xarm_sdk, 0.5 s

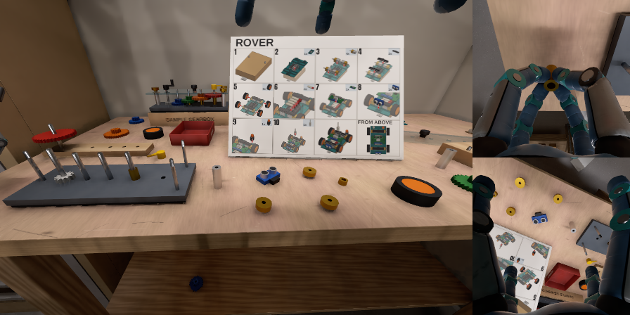R 354 18 247, 0 0 -100, 0 100 0, 126, tips 0 -73 123, 72 0 123, 0 72 123, -72 0 123. L 245 526 52, 0 0 -100, 92 -39 0, 9, tips 0 11 123, 11 0 123, 0 -11 123, -12 0 123. Base. Head 19 29. Camera 163 30 204, 83 29 -48, 33 -94 0
right.set_servo_cartesian([354.0, 17.6, 246.8, -180.0, -0.1, 180.0])
right.set_gripper_position(850)
right.move_thumb(0.0, -72.5, 123.2)
right.move_index(72.4, 0.0, 123.3)
right.move_middle(0.0, 72.4, 123.3)
right.move_ring(-72.4, 0.0, 123.3)
left.set_servo_cartesian([245.4, 526.0, 51.9, -179.9, -0.1, 66.9])
left.set_gripper_position(59)
left.move_thumb(0.0, 10.7, 122.6)
left.move_index(10.6, 0.0, 123.0)
left.move_middle(0.0, -11.4, 123.2)
left.move_ring(-11.6, 0.0, 122.8)
base.move(0.0, 0.0, 0.0)
head.move(19.5, 28.9)

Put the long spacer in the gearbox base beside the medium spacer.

right.set_servo_cartesian([354.1, 17.5, 246.8, -180.0, 0.0, 180.0])
left.set_servo_cartesian([251.2, 514.1, 115.0, -179.9, -0.1, 66.4])
left.set_gripper_position(0)
left.move_thumb(0.0, -0.2, 116.7)
left.move_index(-4.3, 0.0, 114.1)
left.move_middle(0.0, 4.6, 114.2)
left.move_ring(4.3, 0.0, 113.9)
